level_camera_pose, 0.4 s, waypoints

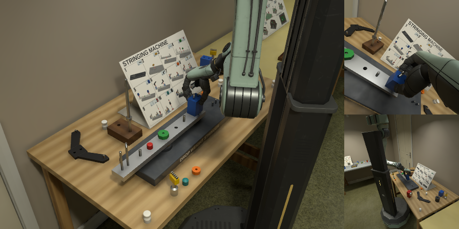R 96 742 1115, -5 100 1, -79 -4 62, 34, tips 20 29 148, 31 82 150, 8 82 150, -14 51 67. Base. Camera 895, 0 59 81, 100 -1 0
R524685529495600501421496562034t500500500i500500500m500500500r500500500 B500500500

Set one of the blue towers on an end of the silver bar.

R524686529495600501422496562019t504533489i498483495m499485494
